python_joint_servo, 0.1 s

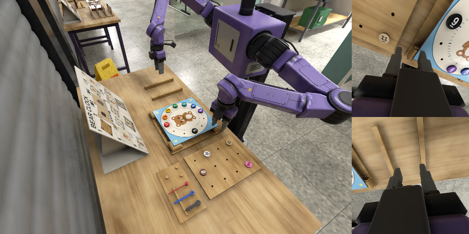R joints 130 28 48 109 99 74 -149, 458 -107 134, 0 0 -100, 17 -99 0, 40. L joints 127 107 47 143 -64 -114 104, 309 338 78, 1 -1 -100, 46 -89 2, 37. Torso joints 730. Base. Camera 636 738 646, -21 -65 -73, -95 32 -2
right.servo_j([2.270, 0.481, 0.842, 1.902, 1.736, 1.287, -2.606])
right.gripper.move(0.040)
left.servo_j([2.208, 1.874, 0.827, 2.497, -1.126, -1.981, 1.811])
left.gripper.move(0.037)
torso.move(0.730)
base.move(0.000, 0.000, 0.000)

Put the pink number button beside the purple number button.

left.servo_j([2.152, 2.110, 0.951, 2.431, -1.110, -2.125, 1.720])
